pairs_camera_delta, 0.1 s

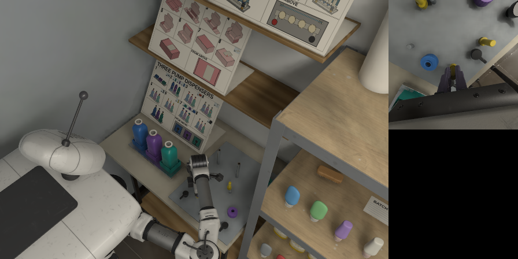R 18 269 1538, 0 63 77, 15 76 -63, 11. Base. Camera 1423, -1 -63 -78

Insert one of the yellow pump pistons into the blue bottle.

position x=-20 y=-38 z=-21 rotation rx=-0.2 ry=-0.5 rz=+0.4 grip=-11
